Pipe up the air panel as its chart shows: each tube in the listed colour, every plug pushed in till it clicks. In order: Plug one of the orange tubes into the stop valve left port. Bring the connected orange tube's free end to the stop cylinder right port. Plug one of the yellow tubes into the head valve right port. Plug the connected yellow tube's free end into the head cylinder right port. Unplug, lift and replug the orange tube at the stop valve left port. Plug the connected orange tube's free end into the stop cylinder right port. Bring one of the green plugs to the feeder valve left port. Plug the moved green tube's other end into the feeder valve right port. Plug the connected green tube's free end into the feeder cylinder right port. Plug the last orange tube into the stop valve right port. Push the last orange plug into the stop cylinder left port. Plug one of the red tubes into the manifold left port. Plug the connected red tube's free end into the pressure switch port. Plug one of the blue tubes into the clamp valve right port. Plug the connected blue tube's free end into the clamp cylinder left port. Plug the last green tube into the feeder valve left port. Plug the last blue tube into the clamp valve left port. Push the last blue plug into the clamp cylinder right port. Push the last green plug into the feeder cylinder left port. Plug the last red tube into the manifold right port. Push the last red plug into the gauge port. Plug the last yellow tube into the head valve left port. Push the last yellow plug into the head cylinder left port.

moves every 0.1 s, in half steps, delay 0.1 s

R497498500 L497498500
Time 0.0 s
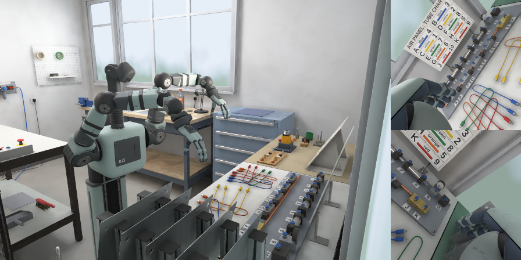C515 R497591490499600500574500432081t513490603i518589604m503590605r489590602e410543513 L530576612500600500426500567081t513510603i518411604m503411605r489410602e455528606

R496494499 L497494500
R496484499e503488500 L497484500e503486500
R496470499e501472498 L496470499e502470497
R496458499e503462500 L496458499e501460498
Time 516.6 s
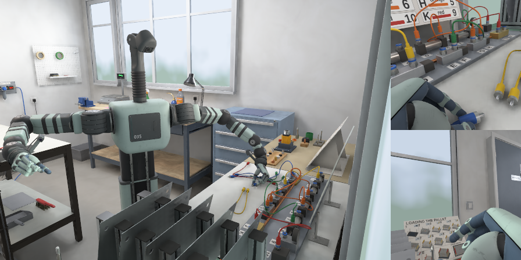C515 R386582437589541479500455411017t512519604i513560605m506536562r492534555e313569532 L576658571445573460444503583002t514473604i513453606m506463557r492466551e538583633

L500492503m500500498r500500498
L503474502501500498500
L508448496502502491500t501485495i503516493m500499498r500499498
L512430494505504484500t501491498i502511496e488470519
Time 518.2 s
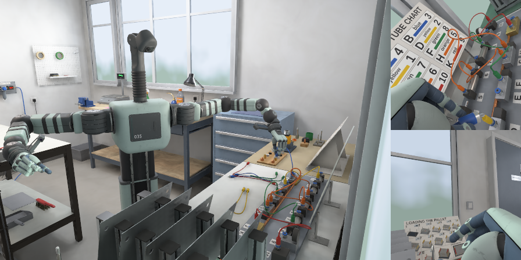C515 R387582437589541479500455411017t512519604i513560605m506536562r492534555e313569532 L600612562501599486469514594004t514474605i513453606m506462553r492464547e541563632

L569482472511510466500
L569490472511510466500t501489496i502511496
L570496471511510466500t501487496i502512496
L570502471511510466500t501485495i502514494m500500499
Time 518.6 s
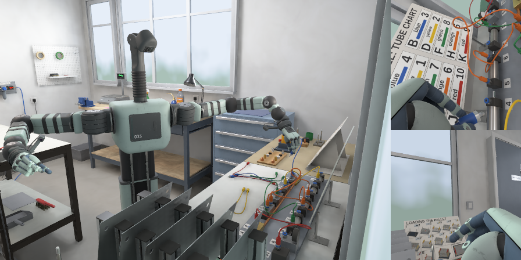C515 R387582437589541479500455411017t512519604i513560605m506536562r492534555e313569532 L616608556525596493480513597004t514474605i513453606m506462553r492464547e547563622

L569508472511510466500t501484495i503516494
L568514474510510467500t501483494i503517493
L558530477510508467500t501482493i503518492r499499500
L546546482508508466500
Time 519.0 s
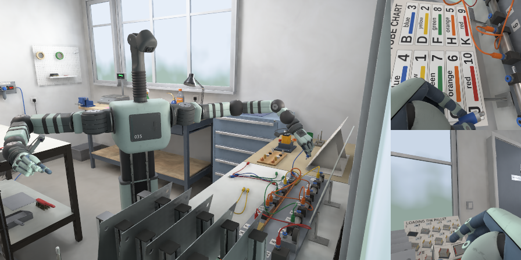C515 R387582437589541479500455411017t512519604i513560605m506536562r492534555e313569532 L633610549548588497490508599003t514474604i516453606m506462553r492464547e553566610

L524562491508510466500t503483494
L505574496510510467500
L494576501507506475500
L493568502504504485500
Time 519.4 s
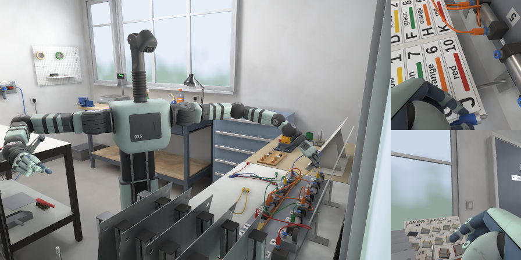C515 R387582437589541479500455411017t512519604i513560605m506536562r492534555e313569532 L640623547568573500498502600003t513473604i517453606m506462553r491464547e554569609

L496550502t504485495i499515493
L496532502t504490497i498510496
L496516502t504491498i499509497
Lt501491498i501508498
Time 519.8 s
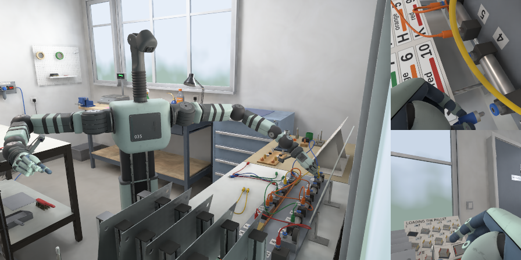C515 R387582437589541479500455411017t512519604i513560605m506536562r492534555e313569532 L640634547573568500500500600004t515474604i513453606m506462553r491464547e554571608

Lm500500501
hold
hold
hold
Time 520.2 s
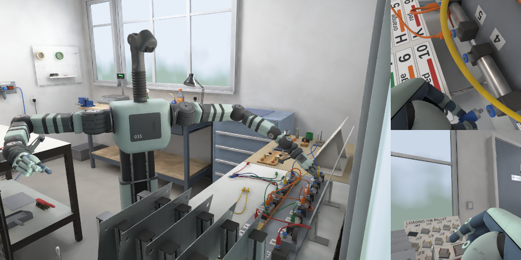C515 R387582437589541479500455411017t512519604i513560605m506536562r492534555e313569532 L640635547573569500500500600004t517473605i513452606m506462553r491464547e554572608

Lt498492498i502510497
L500496500
hold
hold
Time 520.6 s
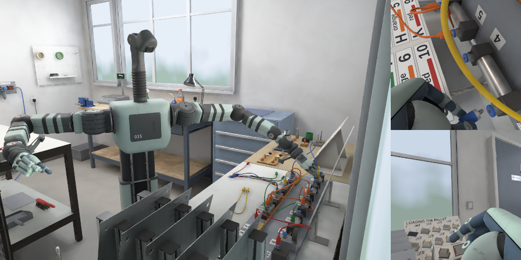C515 R387582437589541479500455411017t512519604i513560605m506536562r492534555e313569532 L640635547573569500500500600004t516474605i514452606m506462553r491464547e554572608

hold
L496502502502500494500
L496506502506500489500
L496508502507500488500
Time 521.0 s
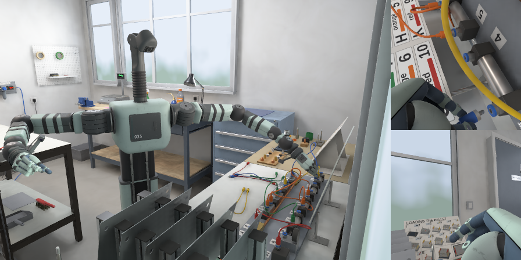C515 R387582437589541479500455411017t512519604i513560605m506536562r492534555e313569532 L640635547575566501500499600004t515474605i514452606m506462553r491464547e554572608

L496506502507500488500
L498508503
L499508502
L499508502498500499500
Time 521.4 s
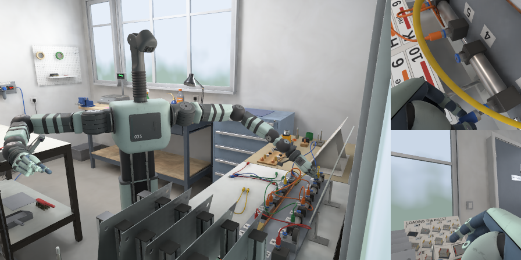C515 R387582437589541479500455411017t512519604i513560605m506536562r492534555e313569532 L640637547579561503500495600004t515474605i514452606m506462553r491464547e554572608

L499508502496500499500
L498508503t499490497i501510496
L498510503497502500500t500489496i502512495
Lt500487496i502514495m500500499
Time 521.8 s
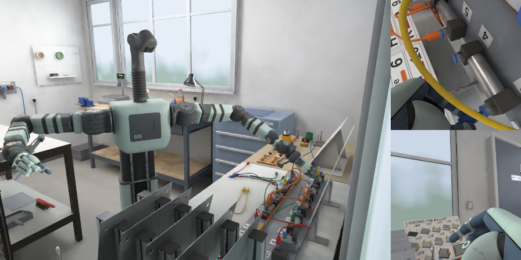C515 R386582437589541479500455411017t512519604i513560605m506536562r492534555e313569532 L640638547579561502500497600004t514474605i514452606m506462553r491464547e554573607

L499506502499500502500t502486495i503515494
Lt502484495i503517493
L499506504t502483494i503519492
L499506504t502483494
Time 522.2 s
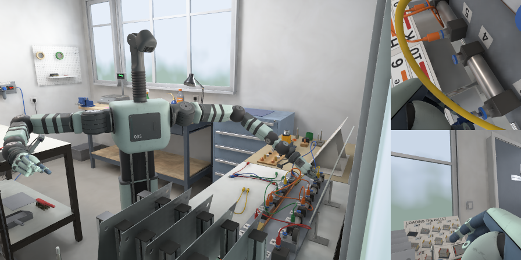C515 R386582437589541479500455411017t512519604i513560605m506536562r492534555e313569532 L640638547579561501500498600003t513473604i515452606m506462553r491464547e554573607

hold
Lt503483494
hold
hold
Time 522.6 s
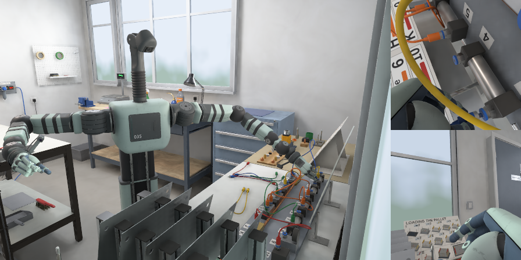C515 R386582437589541479500455411017t512519604i513560605m506536562r492534555e313569532 L640638546579561501500499600003t513472604i516452606m506462553r491464547e554573607

hold
hold
L500510507500500500500t505476490i503527486
L500512507499500502500t505473487i503530483
L501514508499500502500t506472487
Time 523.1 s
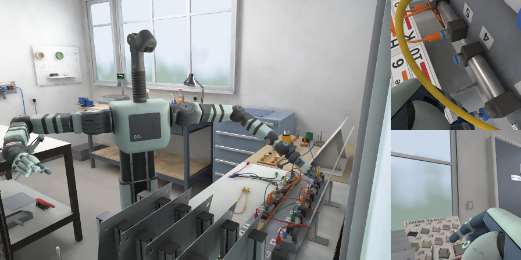C515 R386582437589541479500455411017t512519604i513560605m506536562r492534555e313569532 L640638547580560500500499600002t513472604i515452606m506462553r491464547e554573607

L500514507497500500500i506529484
L499514504
L499514504500500503500
hold
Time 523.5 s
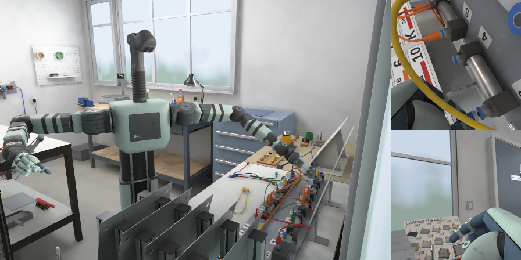C515 R386582437589541479500455411017t512519604i513560605m506536562r492534555e313569532 L640639547580560499500501600002t514472604i513452606m506462553r491464547e554574607

hold
hold
hold
hold
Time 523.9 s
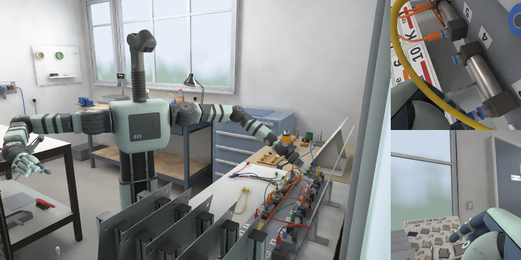C515 R386582437589541479500455411017t512519604i513560605m506536562r492534555e313569532 L640639547580560499500502600002t514472604i513452606m506462553r491464547e554574607

hold
hold
L500516503500500503500
L499520504498500503500
L499522504496500502500
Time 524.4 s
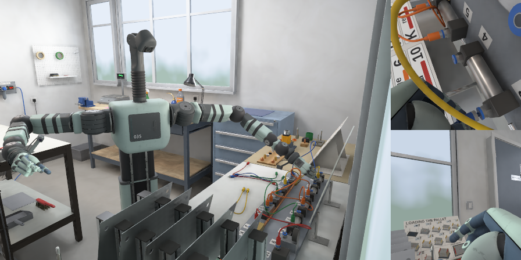C515 R386582437589541479500455411017t512519604i513560605m506536562r492534555e313569532 L640639547580560499500502600002t514472604i513452606m506462553r491464547e554574607

L499524504
hold
hold
hold
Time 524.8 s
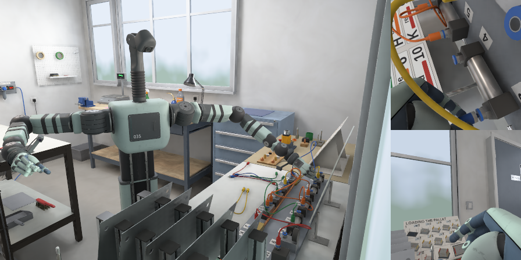C515 R386582437589541479500455411017t512519604i513560605m506536562r492534555e313569532 L640639547580560497500505600002t513472604i513452606m506462553r491464547e554574607

hold
hold
L504524505502500504500
L505524506
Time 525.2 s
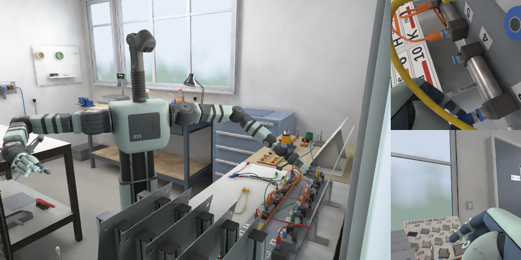C515 R386582437589541479500455411017t512519604i513560605m506536562r492534555e313569532 L640639547580560497500505600002t513472604i513452606m506462553r491464547e554574607

L504522508500502503500
hold
L501518506
L500518503
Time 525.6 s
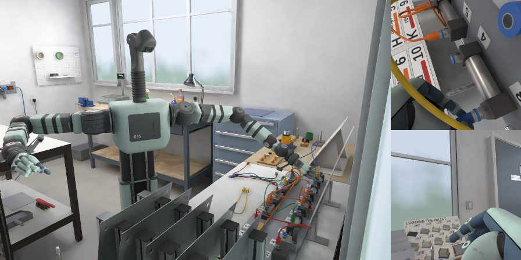C515 R386582437589541479500455411017t512519604i513560605m506536562r492534555e313569532 L640640547580560496501506600002t513471604i513452606m506462553r491464547e554575606

L502518501
L501518498
L502518501
L502518504
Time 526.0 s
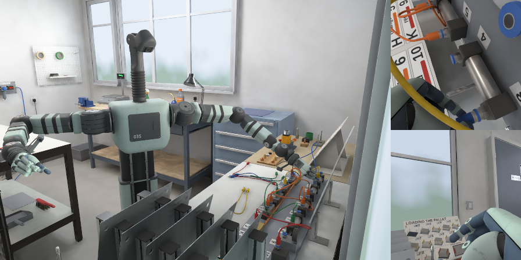C515 R386582437589541479500455411017t512519604i513560605m506536562r492534555e313569532 L640640547580560496500506600002t513472604i513452606m506462553r491464547e554575606

L501518506
hold
hold
L500508503t504486495i503516494
L500500500t501500500i500501500
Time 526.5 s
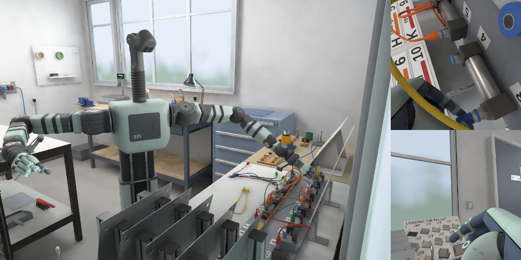C515 R386582437589541479500455411017t512519604i513560605m506536562r492534555e313569532 L640640547580560496500506600002t513472604i513452606m506462553r491464547e554575606

L500500500t500501500i500499500
L497500500
L490492503t500500499i500499500
L480482503
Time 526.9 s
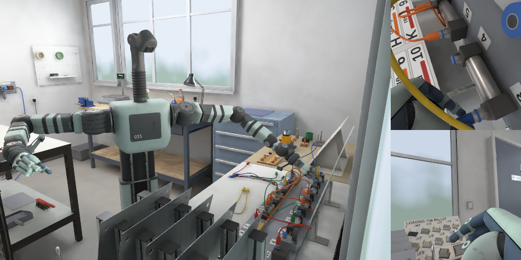C515 R387582437589541479500455411017t512519604i513560605m506536562r492534555e313569532 L640640547579561497500505600005t513474604i513450606m506462553r491464547e554574607

L468466503t500504500i499496499
L459452504499500502500t500508501i499491499m500500502r500501504
L465440503493498512500t500509501i500491499m500501506
L476436502486498522500t500505501i500494500m500501505r500501504
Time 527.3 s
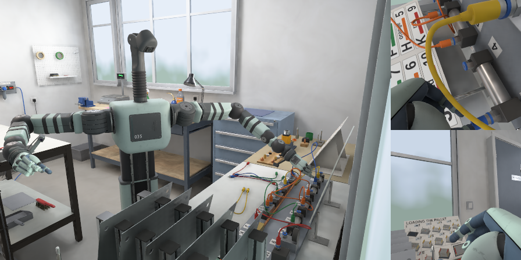C515 R387582437589541479500455411017t512519604i513560605m506536562r492534555e313569532 L634634548579561496500505600010t513477604i513446606m506462553r491464548e552569614

L483434499481500528500t500501500m499501506r501501504e486474522
L484436498481500531500m499500505r501501504e489478517
L475442493481500531500e489484517
L466446489479500531500r500501502e489488517
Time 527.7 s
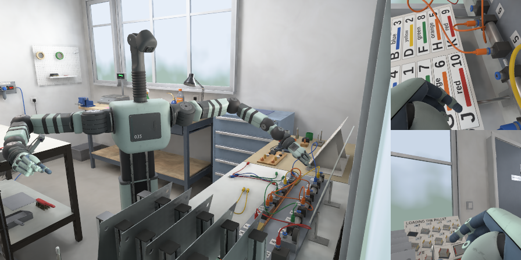C515 R387582437589541479500455411017t512519604i513560605m506536562r492534555e313569532 L629621547566575489497517599017t513481604i513440606m505464560r492465553e549563620

L458454486480500533500e490486513
L455460483481498531500e490488513
L452466481481498531500e492494511
L451468478480500530500e491500516
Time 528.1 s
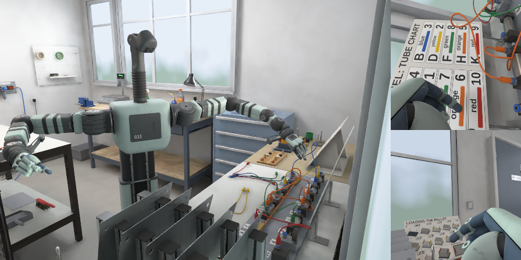C515 R387582437589541479500455411017t512519604i513560605m506536562r492534555e313569532 L620611543546586477491530595016t513481604i513440606m505464562r492466555e546560623

L450472480480500530500e491502516
L449472478480500530500e493498510
L449474478481500531500
L450472480480500533500
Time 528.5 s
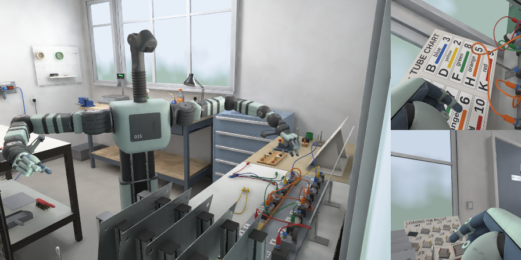C515 R387582437589541479500455411017t512519604i513560605m506536562r492534555e313569532 L608605538526590464482541589016t513481604i513440606m505464562r492466555e544560626

L450472480479500531500
L449472478480498530500
L449474478481498531500
L450474480481500531500
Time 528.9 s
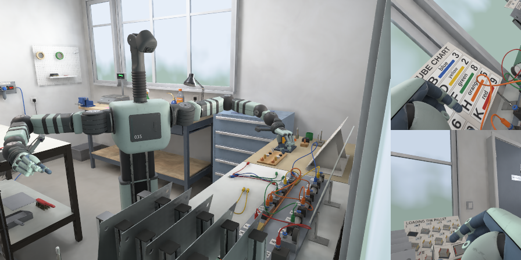C515 R387582437589541479500455411017t512519604i513560605m506536562r492534555e313569532 L597599532505587451470548582016t513481604i513440606m505464562r492466555e542561629

L449474478480500530500
L449474478480500530500
L450474480479500531500
L447474480479500531500
